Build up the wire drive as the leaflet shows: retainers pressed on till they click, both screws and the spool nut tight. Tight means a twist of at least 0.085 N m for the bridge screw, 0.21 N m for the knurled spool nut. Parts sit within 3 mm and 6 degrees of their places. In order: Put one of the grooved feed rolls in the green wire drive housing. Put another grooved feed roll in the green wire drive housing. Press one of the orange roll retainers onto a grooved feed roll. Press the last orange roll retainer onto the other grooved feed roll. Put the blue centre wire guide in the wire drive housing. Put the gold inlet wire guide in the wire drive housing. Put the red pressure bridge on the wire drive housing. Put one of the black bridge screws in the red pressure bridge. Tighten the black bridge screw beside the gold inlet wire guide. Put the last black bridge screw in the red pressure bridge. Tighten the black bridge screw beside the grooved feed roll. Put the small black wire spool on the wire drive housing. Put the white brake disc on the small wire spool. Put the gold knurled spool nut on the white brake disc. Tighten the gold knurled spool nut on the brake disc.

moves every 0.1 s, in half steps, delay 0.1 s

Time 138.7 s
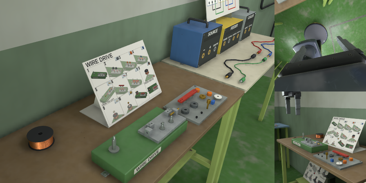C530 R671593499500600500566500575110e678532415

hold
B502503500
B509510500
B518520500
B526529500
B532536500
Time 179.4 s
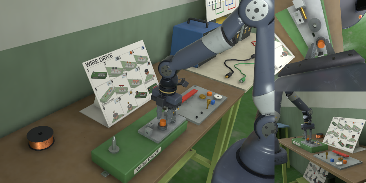C530 R536655469499600501573501432035e588536438

R567486578498526500500
R569492582500526500500
R571498585502526498500
R569500582502524498500
R569500584500526498500
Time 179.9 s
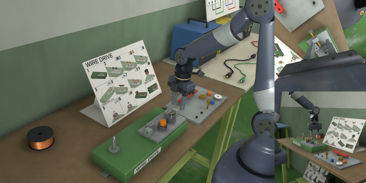C530 R554653491499600500555500417040e595536445

R571502587500526500500
R571504585502526500500
R571506585502526498500
R569510582500526498500
R571512585500526498500
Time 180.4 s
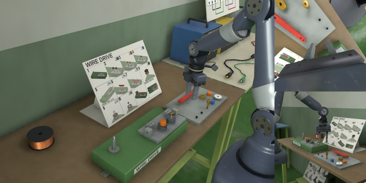C530 R573654515499600500533500406040e600540458

R569512582502524498500
R569514582502526500500
R569516582500526500500
R567522582500526500500
R567528582502526498500
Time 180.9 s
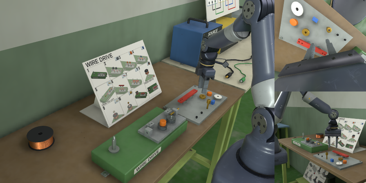C530 R591659538499600499509499400040e605547473

R565532580502522498500
R562536576500518500500
R553536562500512500500
R536532540
R518520520
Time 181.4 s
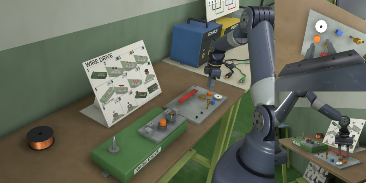C530 R606668556499600499495499400040e611560488

R507508507
hold
hold
hold
hold
hold
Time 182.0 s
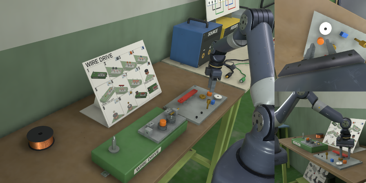C530 R607669557500600500495500400040e611561489

R498500496
hold
R498498498
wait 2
R502514498
R502530498502500498500
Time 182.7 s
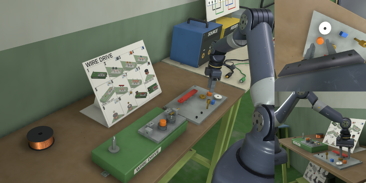C530 R606670557500600500495500400040e611561489

R500536500
R498528500
R500516500
hold
hold
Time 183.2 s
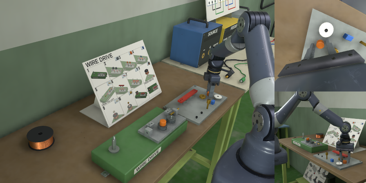C530 R606677557501600501495501400040e611564492

R500498498500500500460
hold
hold
hold
hold
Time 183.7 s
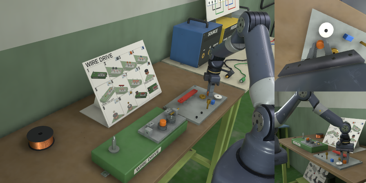C530 R606677557501600500495500400025e611564492

hold
R495480491
R488460483500498500500
R470450462500490500500
R453448440500480500500
R444454429500474500500
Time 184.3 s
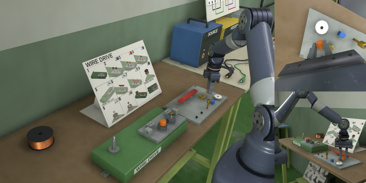C530 R602669551501600501501501400025e608555483

R440460427498472500500
R438466422498472500500
R439470420498470502500
R439474420498470502500
R438478422498472500500
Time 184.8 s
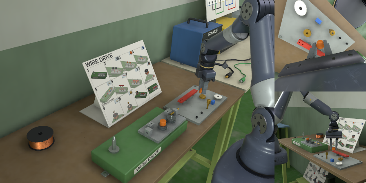C530 R586659531500600501527500404025e602544467

R436482422500472500500
R438484422500472502500
R439484418500470502500
R439486420498470500500
R437490420498472500500
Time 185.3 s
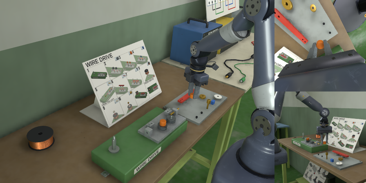C530 R569654509500600501552501415025e598538453

R437492420498472500500
R437494420500472502500
R435496420500472502500
R436498422498476500500
R444502429498484500500
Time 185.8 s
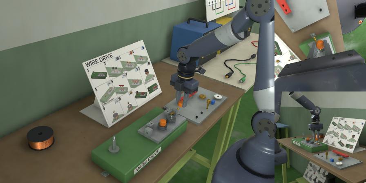C530 R551653487501600501573500432025e594536442

R458508447498492502500
R475512469
R489508487
R498502496500500500500
hold
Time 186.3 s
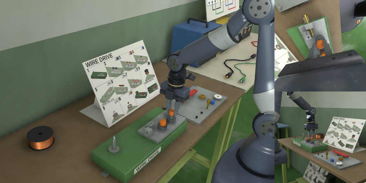C530 R543655476500600500577500436025e591536440

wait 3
R502500502
hold
R502500502
hold
hold
R502498500
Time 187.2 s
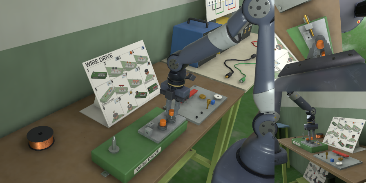C530 R543655477500600500577500436025e591536441

R502500500
R502506500
R502510500
R502512500500500502500
R502512500
R502510500
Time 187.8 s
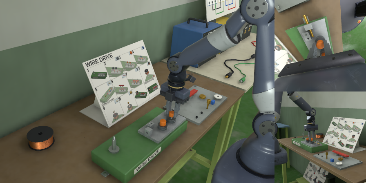C530 R544657477500600500577500436025e589537442

R502510500
R502512500
R502510500
R502512500
R502512500
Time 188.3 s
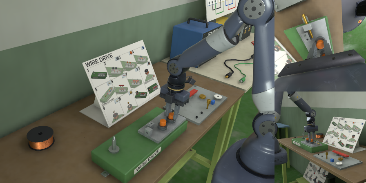C530 R543659477500600500577501436025e588537443

hold
R502510500
R502506500
R502502500
R502498500
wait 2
R502498500500500500515
